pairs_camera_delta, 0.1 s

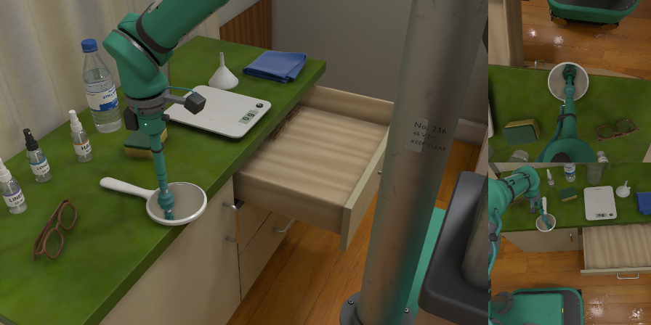R -148 69 910, 4 79 61, -24 60 -76, 0. Camera 757, -4 -79 -61

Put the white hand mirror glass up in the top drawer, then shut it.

position x=-1 y=-12 z=-8 rotation rx=+0.0 ry=-0.1 rz=+0.1
